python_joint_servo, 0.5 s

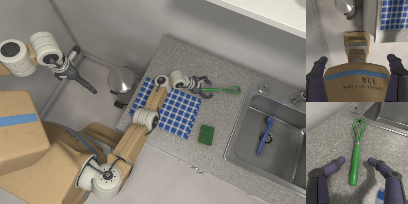R joints 62 4 -21 25 55 -50 110, 624 -510 938, 37 -73 -57, -89 -45 0, 48, tips 0 -33 146, 0 31 146. L joints 168 -14 -127 79 -20 82 -55, 284 -14 1244, 0 0 -100, 0 -100 0, 126, tips 0 75 146, 0 -74 147. Torso joints 510. Camera 142 -389 1956, 27 12 -96, 43 -90 1
right.servo_j([1.083, 0.076, -0.363, 0.435, 0.960, -0.874, 1.920])
right.gripper.move(0.048)
right.move_thumb(0.000, -0.033, 0.146)
right.move_index(0.000, 0.031, 0.146)
left.servo_j([2.927, -0.238, -2.214, 1.381, -0.343, 1.424, -0.963])
left.gripper.move(0.126)
left.move_thumb(0.000, 0.075, 0.146)
left.move_index(0.000, -0.074, 0.147)
torso.move(0.510)

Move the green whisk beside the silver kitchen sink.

right.servo_j([1.089, 0.073, -0.365, 0.390, 0.925, -0.852, 1.967])
right.gripper.move(0.044)
right.move_thumb(0.000, -0.030, 0.146)
right.move_index(0.000, 0.028, 0.146)
